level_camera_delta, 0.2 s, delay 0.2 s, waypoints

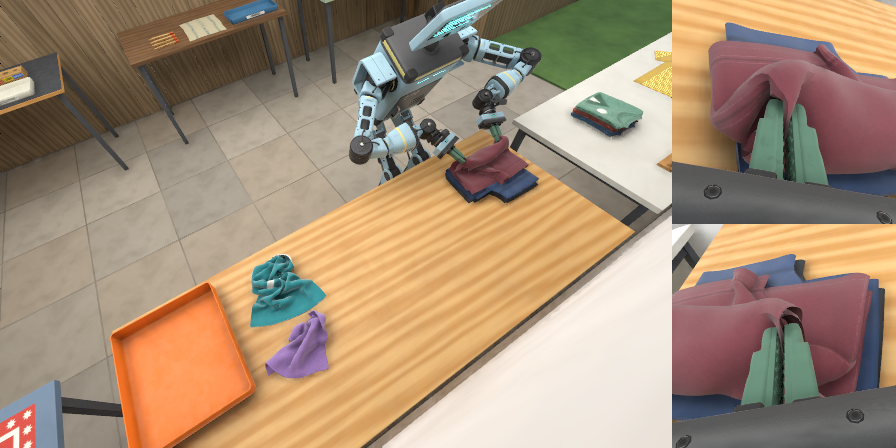R 471 979 977, 72 37 -59, -67 11 -74, 4. L 652 976 1091, 21 36 -91, -96 -12 -27, 4. Base. Camera 1874, -7 82 56, 100 8 0

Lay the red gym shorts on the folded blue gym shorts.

R488525517511500507497 L490527519512500506496 B501500500
